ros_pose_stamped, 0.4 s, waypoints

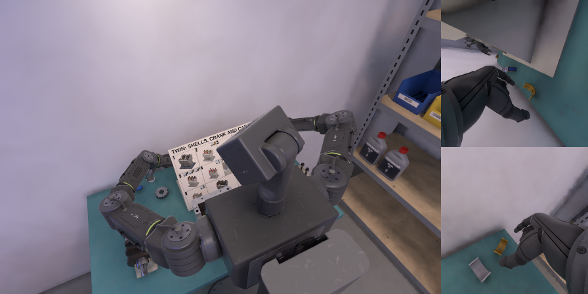R 620 -418 74, 35 20 -92, 49 -87 0, 42, tips 13 2 105, 13 76 106, 5 37 62, -8 34 56, -18 33 50. L 635 141 70, 54 -16 -83, 28 96 -1, 42, tips 13 -2 105, 13 -76 105, 5 -36 62, -8 -34 56, -18 -33 50. Base. Camera -173 199 976, 65 -25 -72, -40 -91 -4
right_pose: {position: {x: 0.6197, y: -0.4180, z: 0.0741}, orientation: {x: -0.947, y: -0.246, z: -0.199, w: 0.053}}
right_gripper: {position: 0.0419}
right_thumb: {thumb_x: 0.0128, thumb_y: 0.0020, thumb_z: 0.1046}
right_index: {index_x: 0.0129, index_y: 0.0762, index_z: 0.1056}
right_middle: {middle_x: 0.0049, middle_y: 0.0368, middle_z: 0.0623}
right_ring: {ring_x: -0.0084, ring_y: 0.0337, ring_z: 0.0557}
right_little: {little_x: -0.0181, little_y: 0.0329, little_z: 0.0501}
left_pose: {position: {x: 0.6353, y: 0.1408, z: 0.0703}, orientation: {x: 0.136, y: 0.946, z: -0.045, w: 0.289}}
left_gripper: {position: 0.0417}
left_thumb: {thumb_x: 0.0127, thumb_y: -0.0021, thumb_z: 0.1045}
left_index: {index_x: 0.0129, index_y: -0.0764, index_z: 0.1052}
left_middle: {middle_x: 0.0050, middle_y: -0.0364, middle_z: 0.0624}
left_ring: {ring_x: -0.0082, ring_y: -0.0341, ring_z: 0.0558}
left_little: {little_x: -0.0180, little_y: -0.0331, little_z: 0.0498}
base: {forward: 0.0000, left: 0.0000, turn_left: 0.000}

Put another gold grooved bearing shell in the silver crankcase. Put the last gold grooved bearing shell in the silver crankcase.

right_pose: {position: {x: 0.6284, y: -0.4199, z: 0.0650}, orientation: {x: -0.947, y: -0.237, z: -0.211, w: 0.053}}
right_gripper: {position: 0.0421}
right_thumb: {thumb_x: 0.0129, thumb_y: 0.0018, thumb_z: 0.1046}
right_index: {index_x: 0.0130, index_y: 0.0763, index_z: 0.1056}
right_middle: {middle_x: 0.0049, middle_y: 0.0370, middle_z: 0.0627}
right_ring: {ring_x: -0.0085, ring_y: 0.0339, ring_z: 0.0563}
right_little: {little_x: -0.0178, little_y: 0.0329, little_z: 0.0508}
left_pose: {position: {x: 0.6405, y: 0.1238, z: 0.0630}, orientation: {x: 0.177, y: 0.937, z: -0.058, w: 0.296}}
left_gripper: {position: 0.0422}
left_thumb: {thumb_x: 0.0124, thumb_y: -0.0015, thumb_z: 0.1039}
left_middle: {middle_x: 0.0050, middle_y: -0.0364, middle_z: 0.0625}
left_little: {little_x: -0.0179, little_y: -0.0331, little_z: 0.0499}
base: {forward: -0.0001, left: -0.0001, turn_left: 0.000}
